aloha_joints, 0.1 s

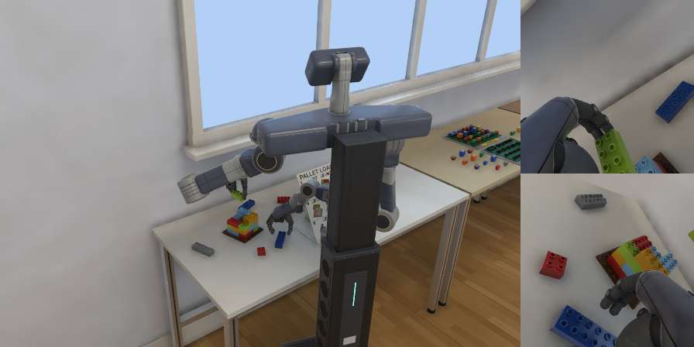R joints 2 -4 -49 97 8 -59 -18, 297 99 833, 0 0 -100, 48 88 0, 52, tips 15 13 124, 23 80 125, 7 80 126, -10 41 66, -22 39 60. L joints 62 61 -105 111 21 -80 82, 466 234 945, 1 -1 -100, -91 -41 0, 57, tips 15 -9 125, 23 -81 125, 6 -81 125, -9 -40 59, -21 -40 53. Torso joints 674. Base. Camera -1215 609 1917, 86 -24 -46, -28 -96 -1
[1.080, 1.061, -1.831, 1.933, 0.363, -1.404, 1.427, 0.60, 0.015, -0.009, 0.125, 0.023, -0.081, 0.125, 0.006, -0.081, 0.125, -0.009, -0.040, 0.059, -0.021, -0.040, 0.053, 0.042, -0.062, -0.855, 1.693, 0.136, -1.028, -0.307, 0.54, 0.015, 0.013, 0.124, 0.023, 0.080, 0.125, 0.007, 0.080, 0.126, -0.010, 0.041, 0.066, -0.022, 0.039, 0.060, 0.674, 0.000, 0.000, 0.000]

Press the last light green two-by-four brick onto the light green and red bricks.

[1.216, 1.006, -1.967, 2.072, 0.248, -1.519, 1.556, 0.44, 0.017, -0.044, 0.118, 0.022, -0.063, 0.123, 0.005, -0.063, 0.120, -0.009, -0.041, 0.058, -0.021, -0.040, 0.053, 0.042, -0.061, -0.855, 1.692, 0.136, -1.028, -0.306, 0.54, 0.016, 0.014, 0.124, 0.023, 0.080, 0.125, 0.007, 0.080, 0.125, -0.010, 0.041, 0.065, -0.021, 0.039, 0.060, 0.674, 0.000, 0.000, 0.000]
